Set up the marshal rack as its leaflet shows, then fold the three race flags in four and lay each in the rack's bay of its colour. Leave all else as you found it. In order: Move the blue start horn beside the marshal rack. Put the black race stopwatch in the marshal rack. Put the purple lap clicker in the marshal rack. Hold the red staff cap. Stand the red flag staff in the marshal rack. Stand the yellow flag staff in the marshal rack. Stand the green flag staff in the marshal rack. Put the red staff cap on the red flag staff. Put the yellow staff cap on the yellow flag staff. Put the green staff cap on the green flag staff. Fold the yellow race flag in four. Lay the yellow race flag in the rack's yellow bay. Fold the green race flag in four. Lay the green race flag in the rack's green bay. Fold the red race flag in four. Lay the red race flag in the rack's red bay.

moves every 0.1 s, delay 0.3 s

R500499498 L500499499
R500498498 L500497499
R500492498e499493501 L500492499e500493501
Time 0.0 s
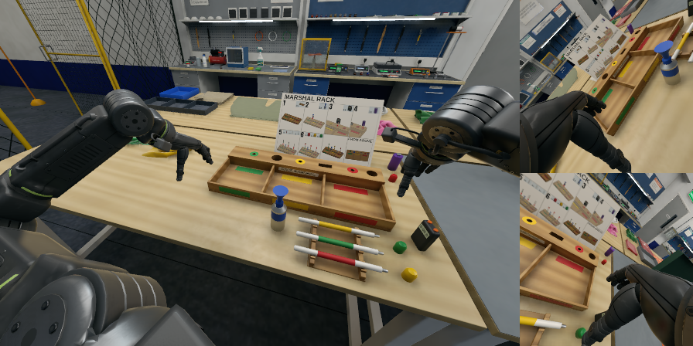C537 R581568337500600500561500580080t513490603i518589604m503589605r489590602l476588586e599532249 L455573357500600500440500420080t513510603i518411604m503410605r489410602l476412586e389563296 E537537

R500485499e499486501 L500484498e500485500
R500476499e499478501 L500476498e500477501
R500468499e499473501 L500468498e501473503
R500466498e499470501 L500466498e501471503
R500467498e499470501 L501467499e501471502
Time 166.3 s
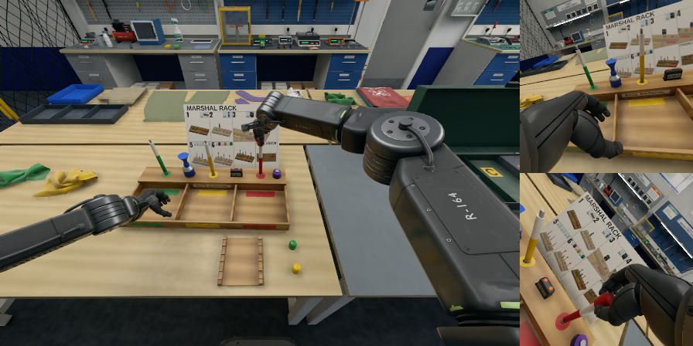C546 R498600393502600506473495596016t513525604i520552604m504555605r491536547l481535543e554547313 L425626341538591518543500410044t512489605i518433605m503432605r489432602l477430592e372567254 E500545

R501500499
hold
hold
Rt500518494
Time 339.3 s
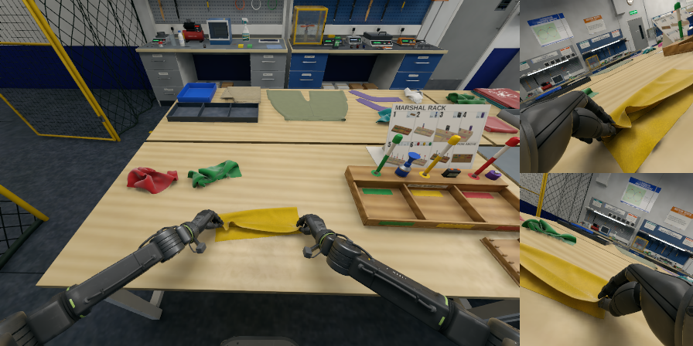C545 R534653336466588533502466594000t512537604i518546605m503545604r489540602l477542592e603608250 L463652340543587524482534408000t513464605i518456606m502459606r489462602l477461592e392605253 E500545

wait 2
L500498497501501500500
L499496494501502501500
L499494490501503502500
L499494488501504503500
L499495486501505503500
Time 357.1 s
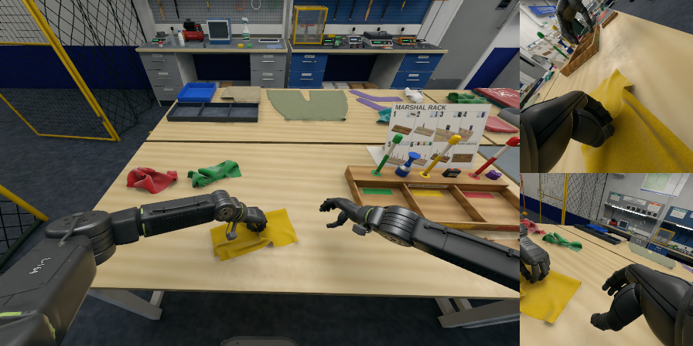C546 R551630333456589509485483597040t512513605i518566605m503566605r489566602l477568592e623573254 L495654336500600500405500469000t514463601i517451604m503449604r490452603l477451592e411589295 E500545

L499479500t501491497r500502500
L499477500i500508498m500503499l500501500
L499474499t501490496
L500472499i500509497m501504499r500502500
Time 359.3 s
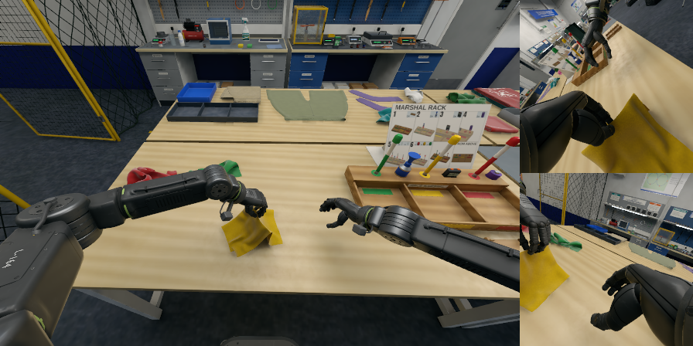C546 R551630333456589509485483597040t512513605i518566605m503566605r489566602l477568592e623573254 L495629336500600500404500473000t514463602i517451605m504451605r489455602l477454592e406577298 E500545

L499466503500511500500
L498465504500513500500
L497465505500514500500
L495465508500514500500
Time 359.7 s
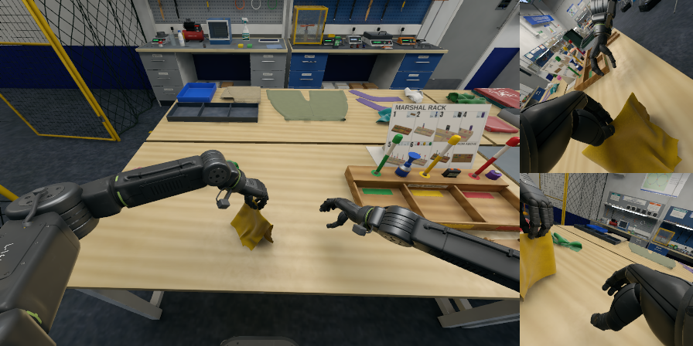C546 R551630333456589509485483597040t512513605i518566605m503566605r489566602l477568592e623573254 L496619337500600500402500480000t514463602i517451605m504451605r489455602l477454592e407572300 E500545

L494465509499514500500
L494468508500512500500
L496474506500509500500
L497483503500506500500
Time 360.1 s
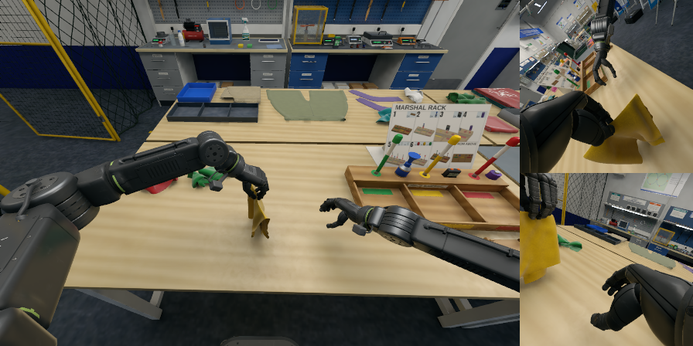C546 R551630333456589509485483597040t512513605i518566605m503566605r489566602l477568592e623573254 L495608339500600501400500495000t514463602i517451605m504451605r489455602l477454592e408568302 E500545

hold
hold
hold
hold
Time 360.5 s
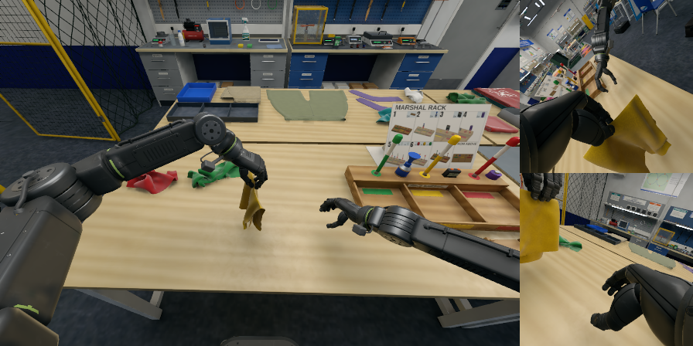C546 R551630333456589509485483597040t512513605i518566605m503566605r489566602l477568592e623573254 L493600341500600500400500505000t514463602i517451605m504451604r489455602l477454592e410565303 E500545

hold
hold
hold
hold
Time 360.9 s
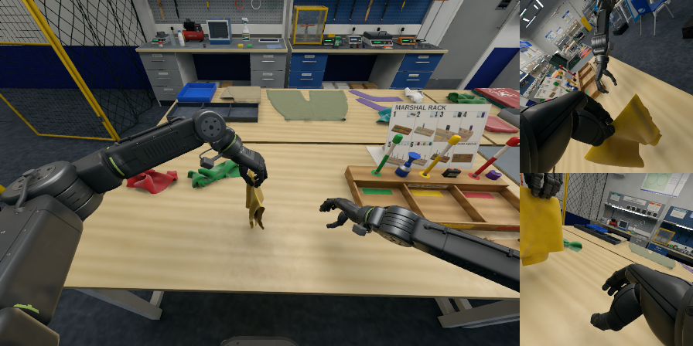C546 R551630333456589509485483597040t512513605i518566605m503566605r489566602l477568592e623573254 L493600342500600500400500505000t514463602i517451605m504451604r489455602l477454592e410565304 E500545

hold
hold
hold
hold
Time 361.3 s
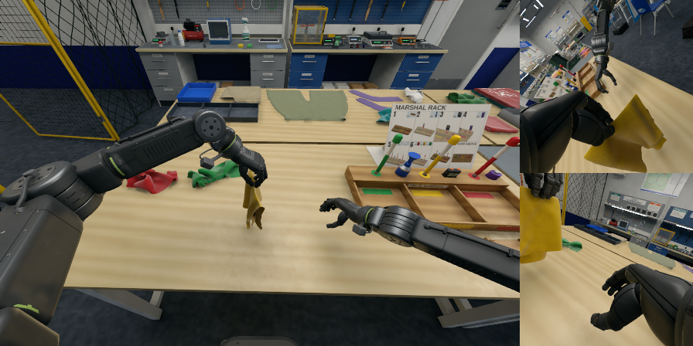C546 R551630333456589509485483597040t512513605i518566605m503566605r489566602l477568592e623573254 L493600342500600500400500505000t514463602i517451605m504451604r489455602l477454592e410565304 E500545

L498500499
hold
hold
hold
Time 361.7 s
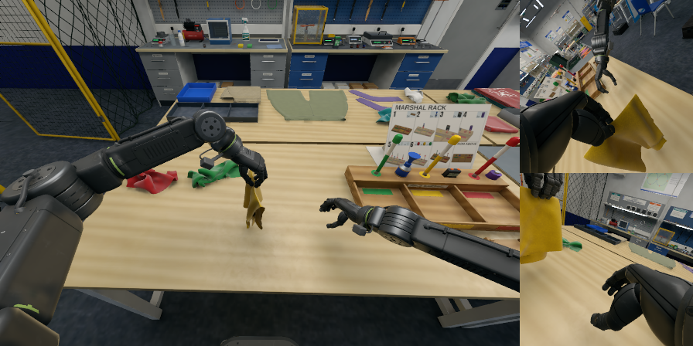C546 R551630333456589509485483597040t512513605i518566605m503566605r489566602l477568592e623573254 L493600342500600500400500505000t514463602i517451605m504451604r489455602l477454592e410565303 E500545

hold
hold
hold
hold
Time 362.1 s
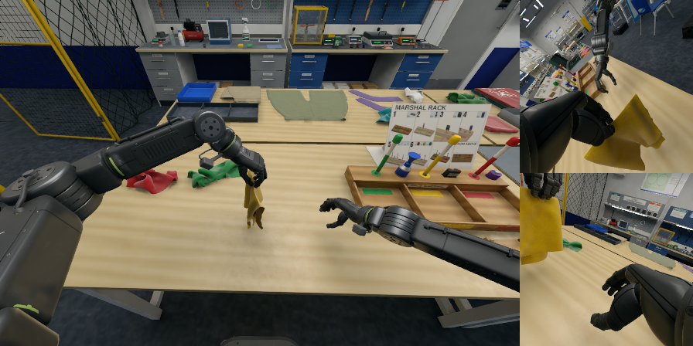C546 R551630333456589509485483597040t512513605i518566605m503566605r489566602l477568592e623573254 L493600342500600500400500505000t514463602i517451605m504451604r489455602l477454592e410565303 E500545

hold
hold
hold
hold
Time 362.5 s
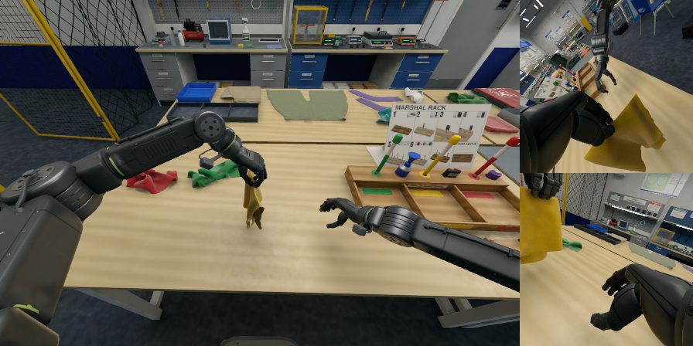C546 R551630333456589509485483597040t512513605i518566605m503566605r489566602l477568592e623573254 L493600342500600500400500505000t514463602i517451605m504451604r489455602l477454592e410565303 E500545

hold
hold
hold
hold
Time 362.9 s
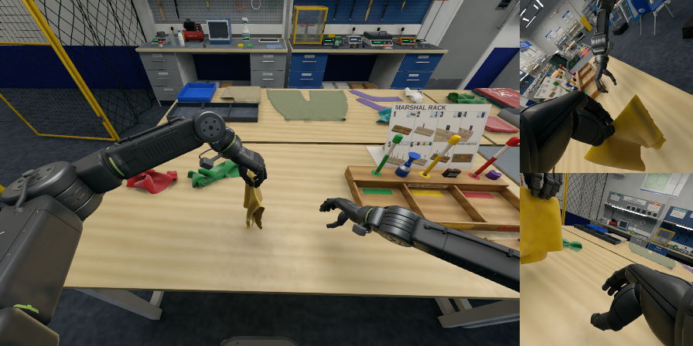C546 R551630333456589509485483597040t512513605i518566605m503566605r489566602l477568592e623573254 L493600342500600500400500505000t514463602i517451605m504451604r489455602l477454592e410565303 E500545

hold
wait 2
B500496500
B500491500
B500485500
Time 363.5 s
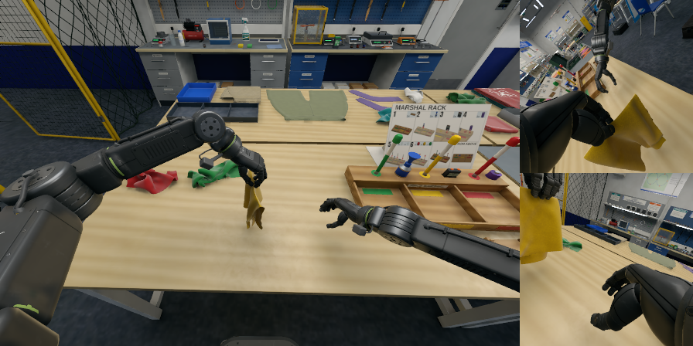C546 R551630333456589509485483597040t512513605i518566605m503566605r489566602l477568592e623573254 L493600342500600500400500505000t514463602i517451605m504451604r489455602l477454592e410565303 E500545

B500480500
B500474500
B500468500
B500463500
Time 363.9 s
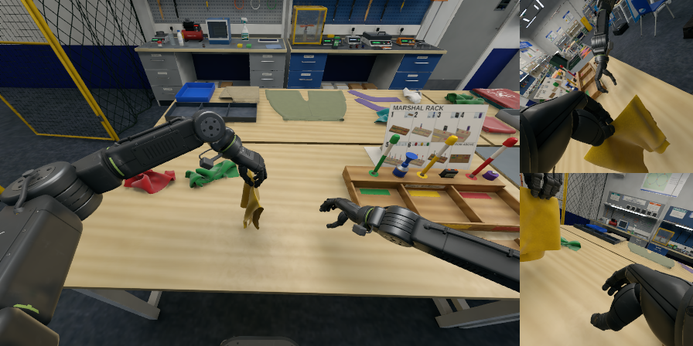C546 R551630333456589509485483597040t512513605i518566605m503566605r489566602l477568592e622573254 L493600342500600500400500505000t514463602i517451605m504451604r489455602l477454592e409565303 E500545

B501458500
B501453500
B500449500
B500445500
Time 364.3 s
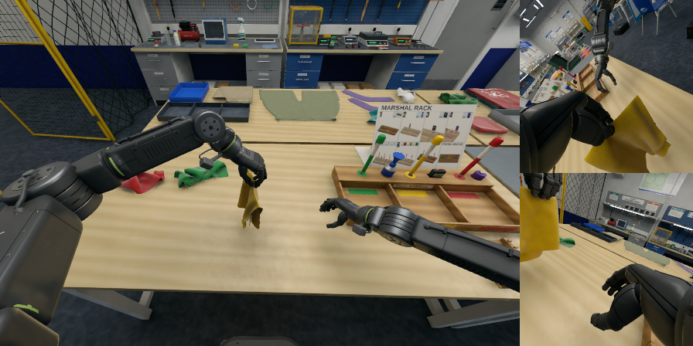C546 R551630333456589509485483597040t512513605i518566605m503566605r489566602l477568592e623573254 L493600342500600500400500505000t514463602i517451605m504451604r489455602l477454592e410565304 E500545

B500441500
B501438500
B501435500
B501433500
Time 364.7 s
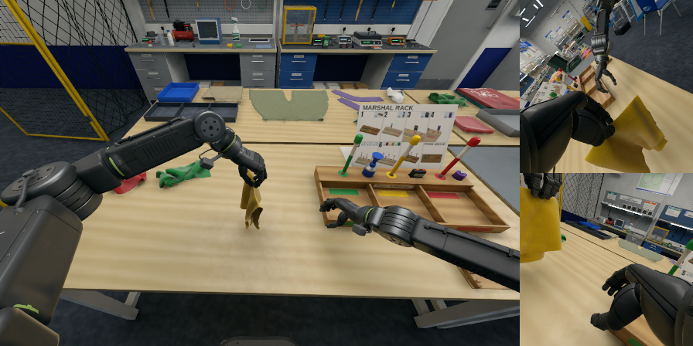C546 R551630333456589509485483597040t512513605i518566605m503566605r489566602l477568592e620573254 L493600342500600500400500505000t514463602i517452605m504451604r489456602l477454592e407565304 E500545

Lt501488495 B500431500
B500429500
B500428500
B500427500
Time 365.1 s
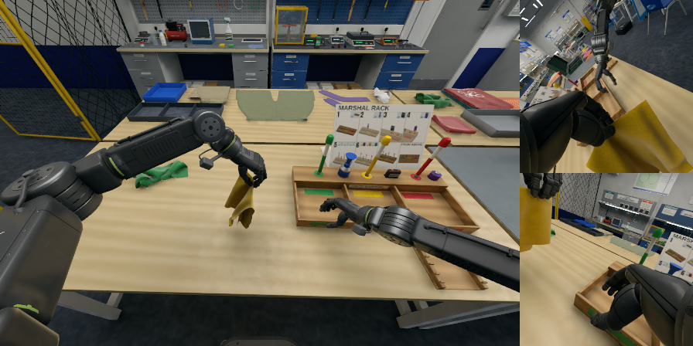C546 R551630333456589509485483597040t512513605i518566605m503566605r489566602l477568592e623573254 L493600342500600500400500505000t514464602i517452605m504452604r489456602l477454592e410565303 E500545

B500427500
B501428500
B501429500
B501430500
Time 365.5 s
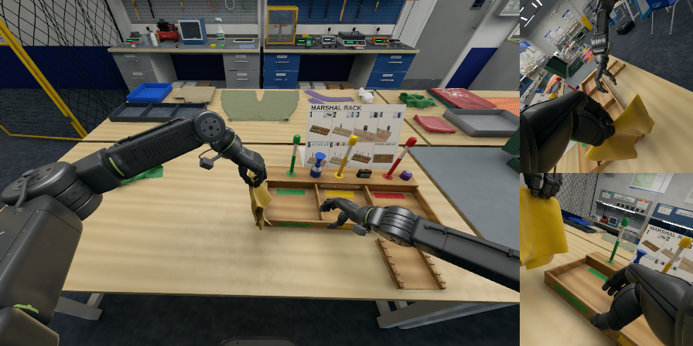C546 R551630333456589509485483597040t512513605i518566605m503566605r489566602l477568592e623573254 L493600342500600500400500505000t514464603i517452605m504452604r489456602l477454592e410565303 E500545

B500431500
B500434500
B500437500
B501440500
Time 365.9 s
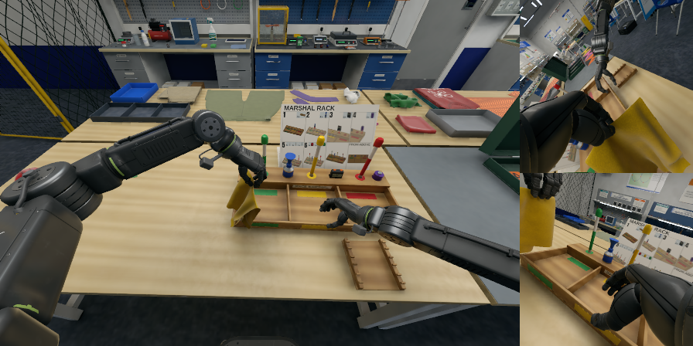C546 R551630333456589509485483597040t512513605i518566605m503566605r489566602l477568592e619573254 L493600342500600500400500505000t514464603i517452605m504452604r489456602l477454592e406565303 E500545

B501443500
B500447500
B500451500
B500456500
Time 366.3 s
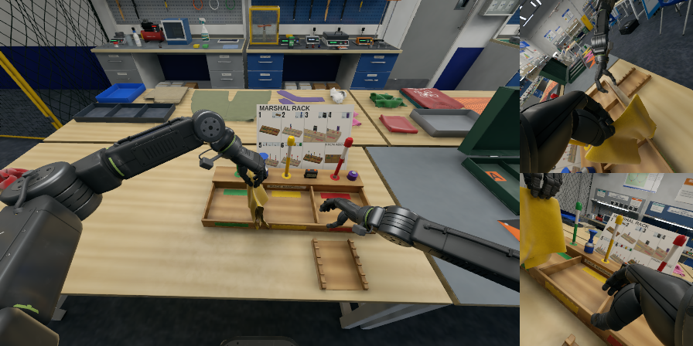C546 R550630333456589509485483597040t512513605i518566605m503566605r489566602l477568592e622573254 L493600342500600500400500505000t514464603i517452605m504452604r489456602l477454592e409565303 E500545

B500461500
B500466499
B500471500
B500477500
